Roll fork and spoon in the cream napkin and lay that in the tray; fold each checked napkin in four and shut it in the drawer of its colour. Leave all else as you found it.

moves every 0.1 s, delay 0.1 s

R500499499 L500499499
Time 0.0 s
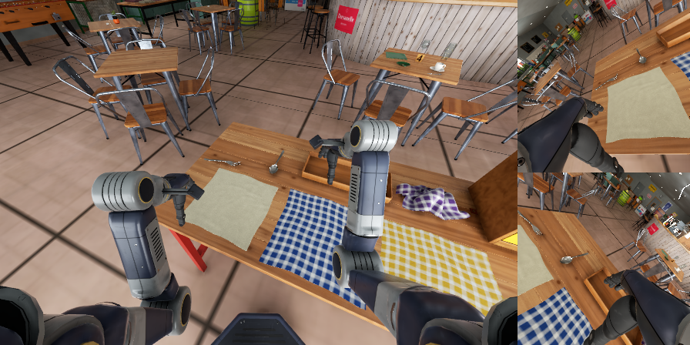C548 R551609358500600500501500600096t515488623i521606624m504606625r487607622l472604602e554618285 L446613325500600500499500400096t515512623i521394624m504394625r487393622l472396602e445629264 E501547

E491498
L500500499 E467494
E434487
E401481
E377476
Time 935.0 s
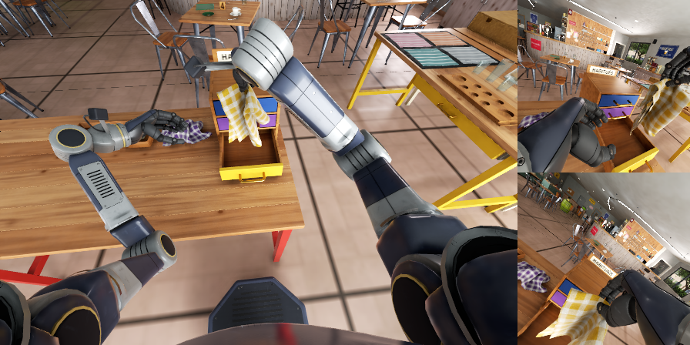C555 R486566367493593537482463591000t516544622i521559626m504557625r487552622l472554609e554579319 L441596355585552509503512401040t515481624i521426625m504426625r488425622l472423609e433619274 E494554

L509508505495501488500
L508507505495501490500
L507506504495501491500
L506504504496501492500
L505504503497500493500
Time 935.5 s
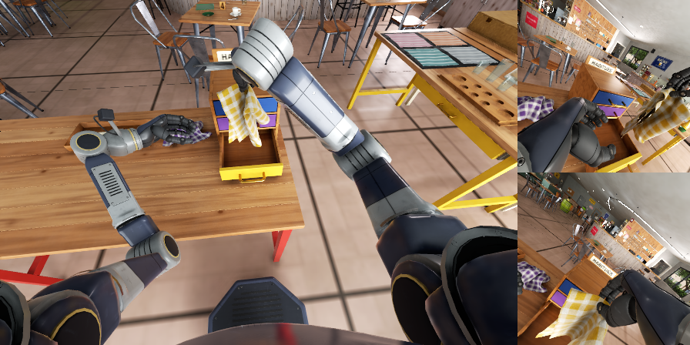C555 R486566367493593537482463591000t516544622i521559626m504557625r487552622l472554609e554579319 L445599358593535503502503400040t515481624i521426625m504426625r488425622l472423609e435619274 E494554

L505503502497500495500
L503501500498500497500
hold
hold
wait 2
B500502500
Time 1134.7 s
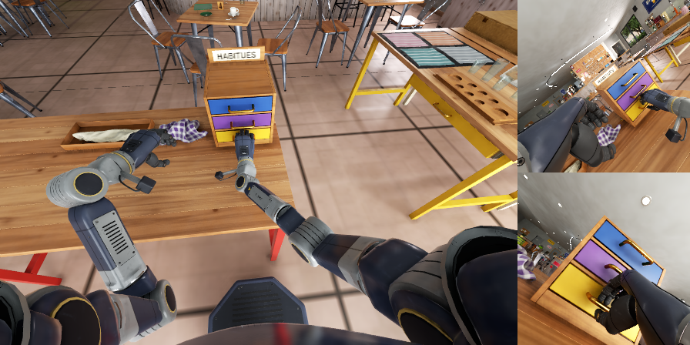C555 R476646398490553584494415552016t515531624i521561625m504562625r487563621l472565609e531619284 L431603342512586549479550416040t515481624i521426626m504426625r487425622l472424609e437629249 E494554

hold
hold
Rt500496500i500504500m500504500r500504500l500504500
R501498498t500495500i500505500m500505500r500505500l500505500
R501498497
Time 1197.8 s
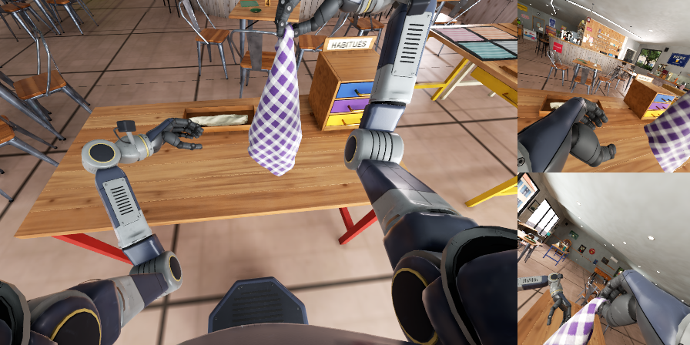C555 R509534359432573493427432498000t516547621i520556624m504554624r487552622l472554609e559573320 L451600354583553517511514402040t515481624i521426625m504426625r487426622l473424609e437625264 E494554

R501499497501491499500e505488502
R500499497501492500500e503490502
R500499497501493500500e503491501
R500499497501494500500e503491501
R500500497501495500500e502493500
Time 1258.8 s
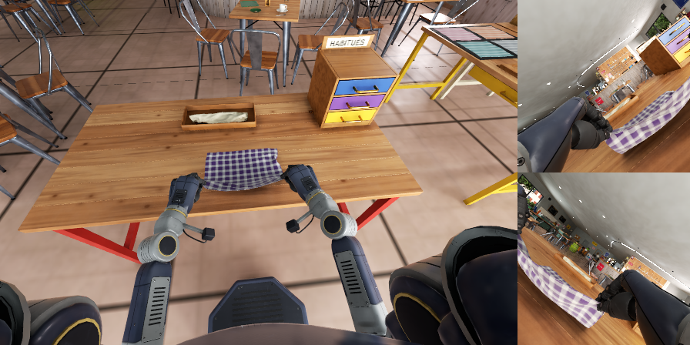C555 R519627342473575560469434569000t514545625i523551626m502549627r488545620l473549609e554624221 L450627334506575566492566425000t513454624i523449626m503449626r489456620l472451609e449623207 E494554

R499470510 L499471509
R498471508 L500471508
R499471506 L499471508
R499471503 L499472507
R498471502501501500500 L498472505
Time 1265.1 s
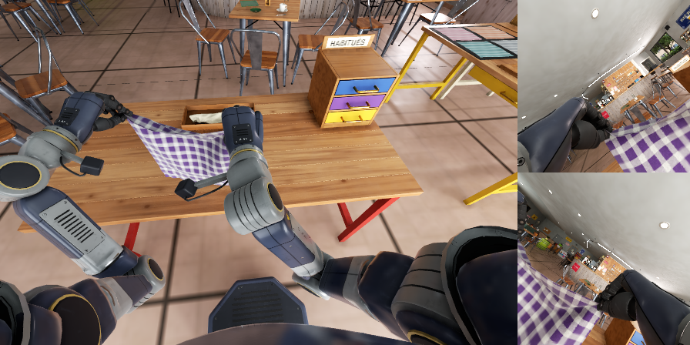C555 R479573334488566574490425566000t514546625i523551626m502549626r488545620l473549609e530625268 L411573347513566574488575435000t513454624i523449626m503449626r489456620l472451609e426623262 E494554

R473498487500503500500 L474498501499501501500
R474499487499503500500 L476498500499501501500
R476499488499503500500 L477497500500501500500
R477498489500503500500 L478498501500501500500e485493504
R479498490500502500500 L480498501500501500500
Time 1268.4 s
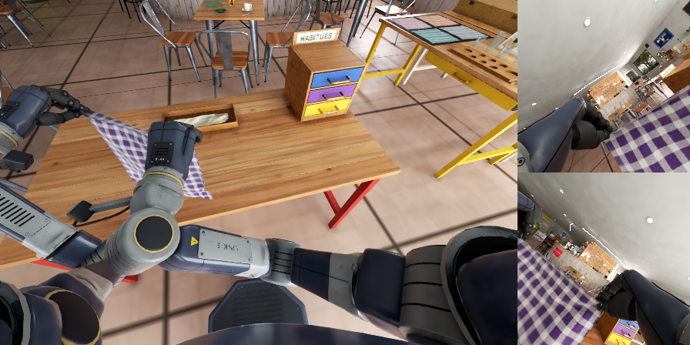C555 R454572323496567574496426567000t515546625i523552626m502549626r488545620l473549609e510615272 L387571348516567573485574435000t512454624i523450626m503449626r489456620l472451609e412615268 E494554

B497531431
R501500499 B497534426
B497535423
B497536421
B497537419
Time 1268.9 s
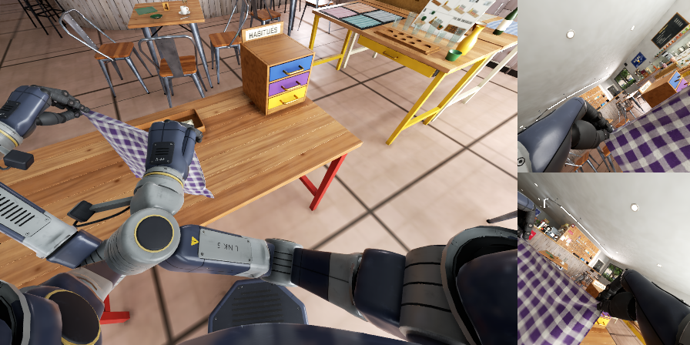C555 R454572323496567574496426567000t515546625i524553626m502548626r488545620l473549609e510615272 L387571349516567573485574435000t512454624i523450625m503449626r489456620l472451609e412615268 E494554

B497537418
B497537419
B497536421
B497535423
B497533427
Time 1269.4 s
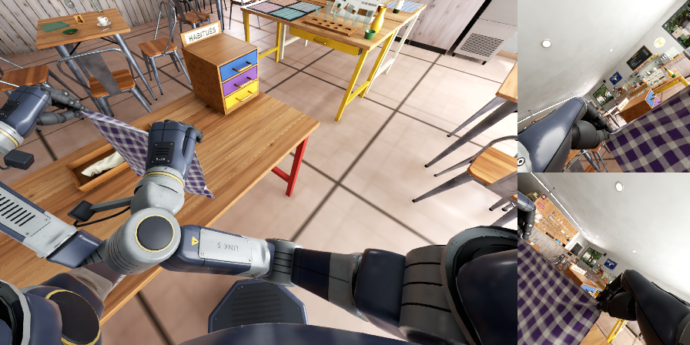C555 R454572323496567574496426567000t515547625i524553626m502548626r488545620l473549609e511615272 L387571349516567573485574435000t512454624i523450625m503448627r489456620l472451609e413615268 E494554

B497531432
B497529437
B497526443
B497523450
Lt507473487 B497519458
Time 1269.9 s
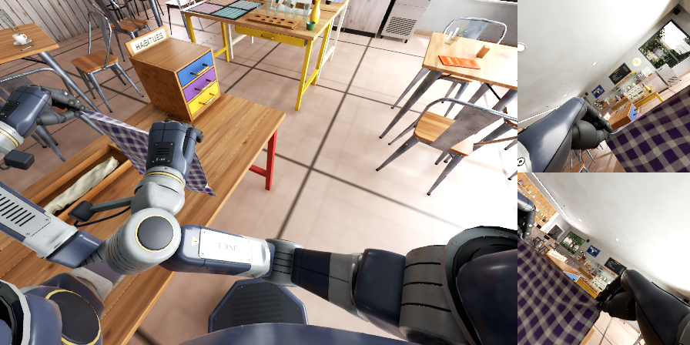C555 R455572323496567574496426567000t515547625i524553627m502548626r488545620l473549609e511615272 L387571348516567573485574435000t511454624i523451625m503448627r489456620l472451609e413615268 E494554

B498515466
Li497515493 B499511475
B499508483
hold
hold
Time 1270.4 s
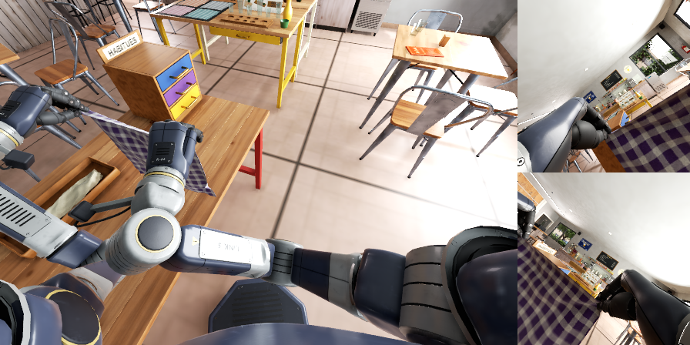C555 R455572323496567574496426567000t515547625i524553627m502548626r488545620l473549609e511615271 L387571348517567573485574435000t509453623i519450625m503448627r489456620l472451609e413615268 E494554

hold
Li500516493
hold
hold
L501499499
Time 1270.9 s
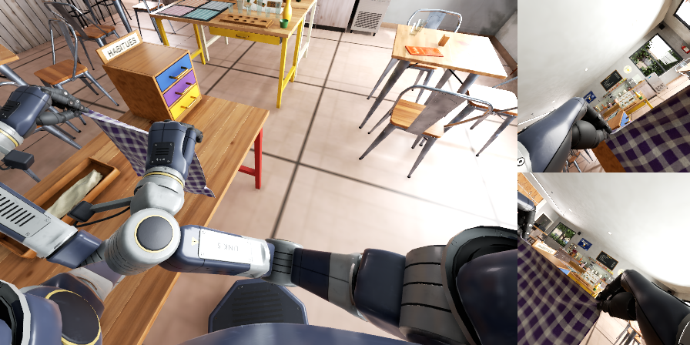C555 R454572323496567574496426567000t515547625i524553627m502548626r488545620l473549609e510615271 L387571348516567573485575435000t510453623i521451625m503447627r489456620l472451609e412615268 E494554

hold
hold
hold
hold
hold
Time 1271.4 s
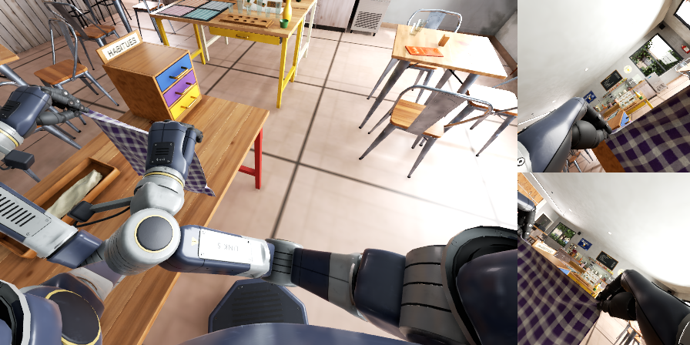C555 R454572323496567574496426567000t515547625i524553627m502548626r488545620l473549609e510615271 L387571348516567573485575435000t510453623i521451625m503447627r489456620l472451609e413615268 E494554

hold
hold
hold
R500502500 L500502500
R498505501 L498506502
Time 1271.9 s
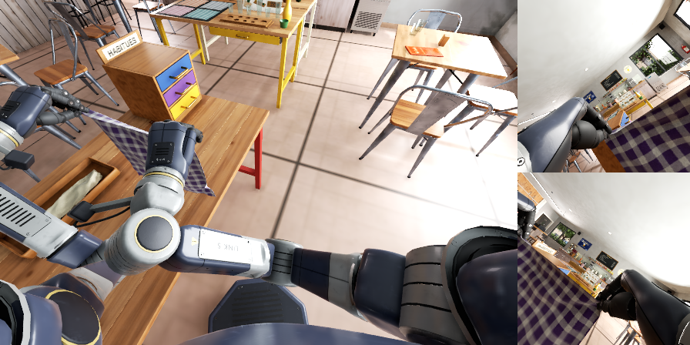C555 R454572323496567574496426567000t515547625i524553627m502548626r488545620l473549609e511615272 L387572349516567573485575435000t510453623i521451625m503447627r489456620l472451609e413616268 E494554

R497508502 L497508503
R497509502 L497509503
R498510502 L497510503
R498510502 L497510503
R499510503 L498510503
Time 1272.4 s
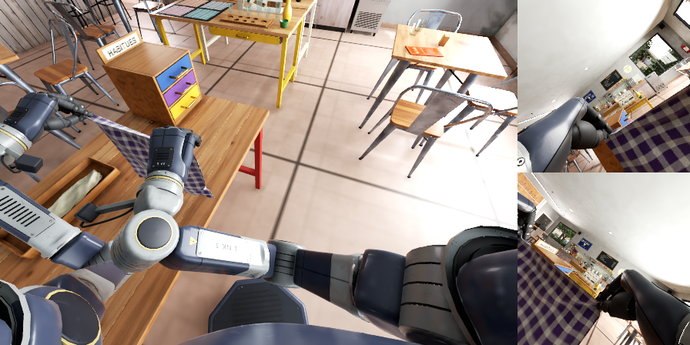C555 R452578325496567574496426567000t515547625i524553627m502548626r488545620l473549609e513617271 L385577351517567573485574435000t510453623i521451625m503447627r489456620l472451609e414617267 E494554

R500510503501501500500 L500510504
R502511503 L502511505499501500500
R503510504499500501500 L503510505
R505509507 L504509507499500500500
R505508508499500500500 L505508509
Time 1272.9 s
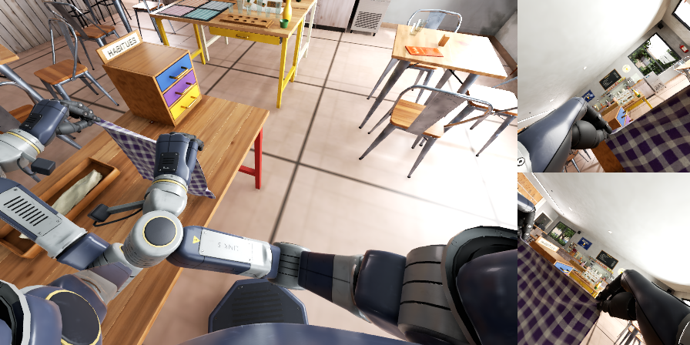C555 R452584328496568574497426568000t515547625i524553627m502548626r488545620l473549609e516619270 L385584354517568572485574434000t510453623i521451625m503447627r489456620l472451609e416618266 E494554

R506507510 L506506510499500501500
R506505512499500500500 L506505511
R507504513 L506504513499500501500
R508503514499500500500 L507503515499500500500
R508503515498500500500 L508502516499500500500
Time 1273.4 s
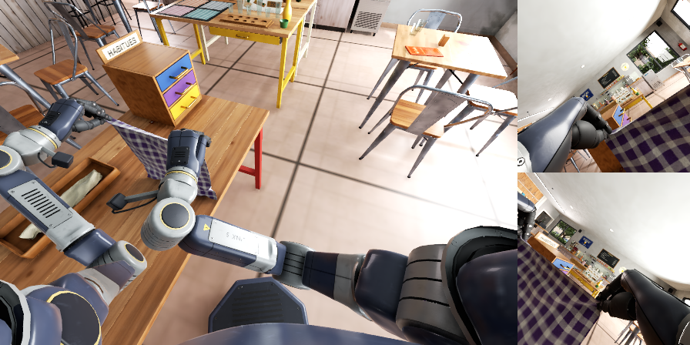C555 R455587335496569572496428569000t515547625i524553627m502548626r488545620l473549609e519620271 L388587361517569570484572433000t510453623i521451625m503447627r489456620l472451609e417618268 E494554

R509503516 L508502516
R509504516499500500500 L508503516499499501500
R508504516499500500500 L508505516
R508507516499500500500 L507506516499500501500
R508510517498500500500 L507509516498500500500
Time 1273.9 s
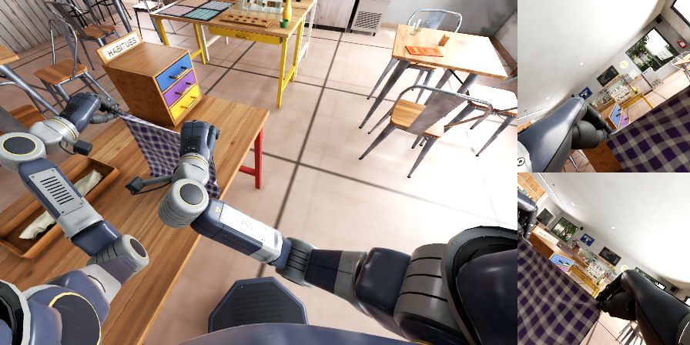C555 R459590345496571570496430571000t515547624i524554627m502548626r488545620l473549609e522621273 L391590370516571569484570431000t510453623i521451625m503447627r489456620l472451609e418616271 E494554

R508513516 L507512516498500500500
R509515516498500500500 L507514516498500501500
R509517516498500500500 L508516516498500501500
R509518517498500500500 L508518516498500501500
R508519517497500500500 L508518517498500501500
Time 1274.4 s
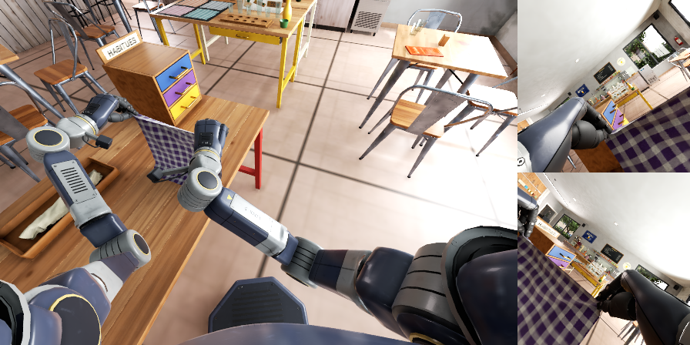C555 R462599354496574567496432574000t515547624i524554627m502548626r488545620l473549609e526622273 L395599380516574565483567428000t510453623i521451625m503447627r489456620l472451609e419615274 E494554

R508518517497500500500 L508518517498500501500
R507518516498500500500 L507517516498499501500
R508517515498500500500 L507515515498499501500
R508516515498500500500 L508513515498500501500
R508515516498500500500 L509514515498500500500
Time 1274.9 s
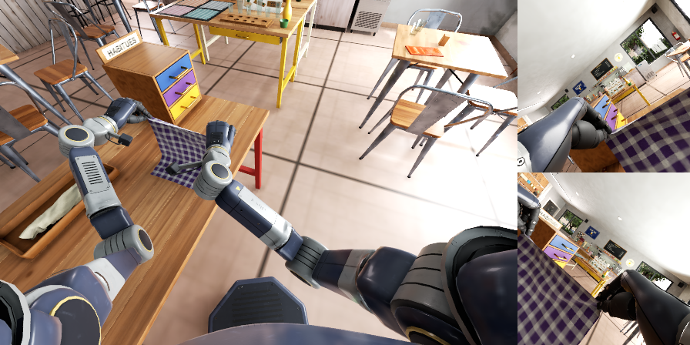C555 R466608363497577564496436577000t515547624i524554627m502548626r488545620l473549609e528623273 L398608389514577562482564425000t510453623i521451625m503447627r489456620l472451609e420614277 E494554

R508515516498500500500 L508515516498500500500
R508515517497500500500 L508514516498500501500
R507515516 L508514516498500501500
R508514516498500500500 L508514516498500501500
R508514515498500500500 L508512516498500501500
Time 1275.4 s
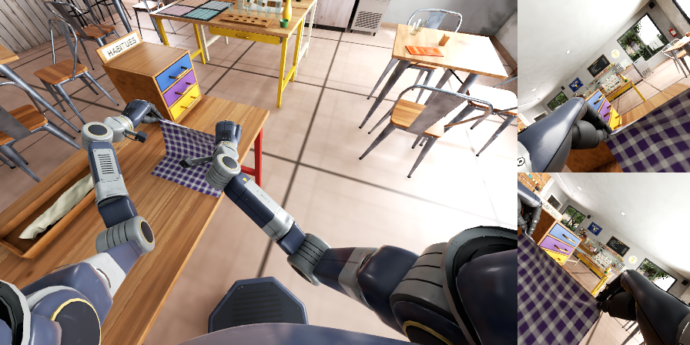C555 R469617373497580560495440580000t515547624i524554627m502548626r488545620l473549609e530622275 L402617398514580559482560422000t510453623i521451625m503447627r489456620l472451609e421611282 E494554

R507512514498500500500 L507512515
R507511513 L506511513499499501500
R506509511498500501500 L505509511498499501500
R505508508 L505506508
R504506506 L504505506499500500500
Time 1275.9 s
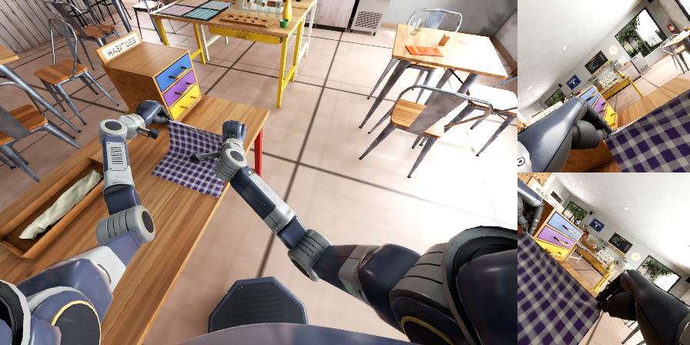C555 R472623380496582558496442582000t515547624i524554627m502548626r488545620l473549609e530622277 L405623405513582556482558420000t510453623i521451625m503447627r489456620l472451609e421607286 E494554

R503503503
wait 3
L501499499
hold
hold
R499501493 L499500493
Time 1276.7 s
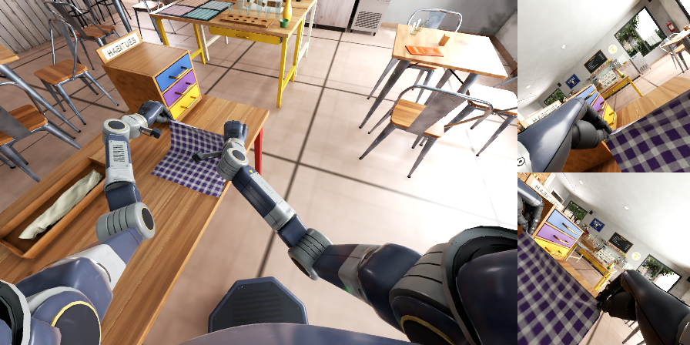C555 R472624381496582558496442582000t515547624i524554627m502548626r488545620l473549609e530622277 L405624406513582556482557420000t510453623i521451625m503447627r489456620l472451609e422606287 E494554

R496503487 L496503487
R494505483 L493505483
R493505481 L492505481
R493506480 L492506479
R492508479 L492507478
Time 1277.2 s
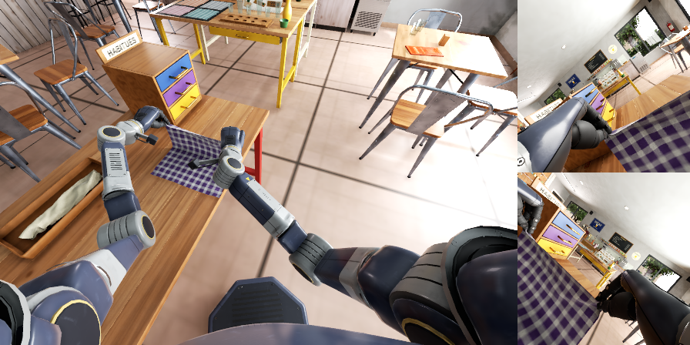C555 R469626373496582558496442581000t515547624i524554627m502548626r488545620l473549609e531624273 L402627399513582556482557420000t510453623i521451625m503447627r489456620l472451609e422611281 E494554

R493508480 L492507478
R493508480499500499500 L492508480
R493509481 L493509481
R493510483500500500500 L493510482
R495512484 L494512483
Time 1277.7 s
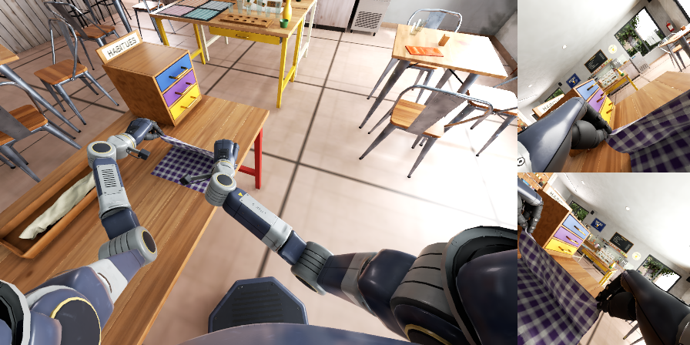C555 R465632363497582557495443582000t515547624i524554627m502548626r488545620l473549609e532625269 L397632388513582556482557420000t510453623i521451625m503447627r489456620l472451609e423617274 E494554

R495513483 L494513484501500500500
R495514483501500500500 L495514483
R495515483 L495514483
R495514485 L494513485501500500500
R495514486 L494513486
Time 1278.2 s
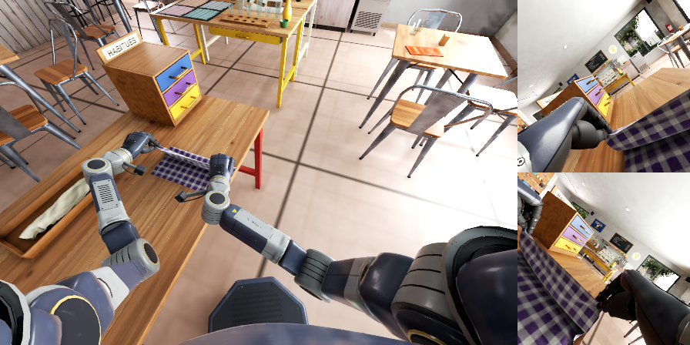C555 R461639355497581558495442581000t515547624i524554627m502548626r488545620l473549609e533626265 L394639379513581557482558421000t510453623i521451625m503447627r489456620l472451609e424620268 E494554

R495515486501500500500 L494513486
R495514486 L494514485501500500500
R495514485501500500500 L495514485
R495514485501500500500 L495515485501500500500
R495515487501500500500 L495513486501500499500
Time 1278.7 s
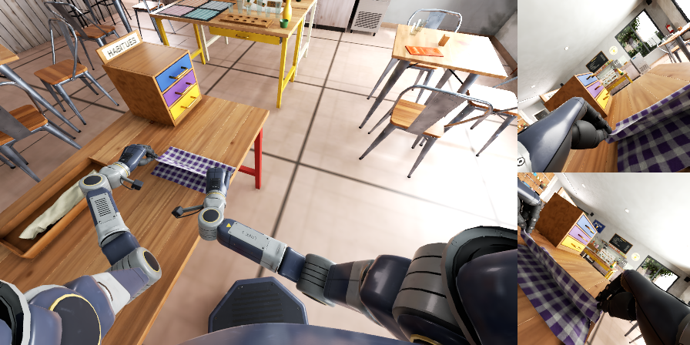C555 R458647347497580560495440580000t515547624i524554627m502548626r488545620l473549609e534627263 L391647372513580558482560422000t510453623i521451625m503447627r489456620l472451609e426623264 E494554

R496513488501500500500 L496512487501500499500
R498511490501500500500 L497510490501500500500
R499509492501500500500 L498508493501500500500
R499506495501500501500 L499506495502500500500
R500504497502500501500 L500504496
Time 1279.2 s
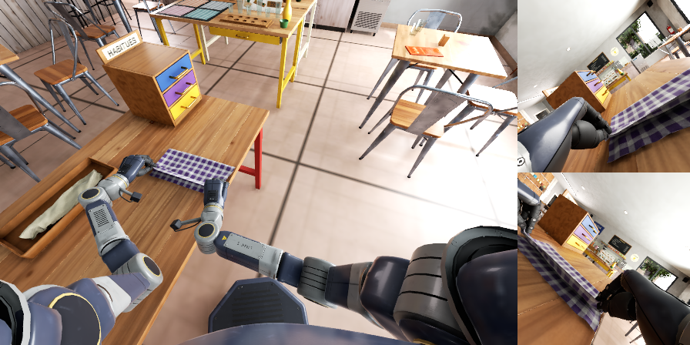C555 R456654342497579561495439579000t515547624i524554627m502548626r488545620l473549609e534627263 L388654367514579560482561423000t510453623i521451625m503447627r489456620l472451609e426624262 E494554

R500503498 L500503498
R501502498 L501502498501500500500
R501500499
hold
hold
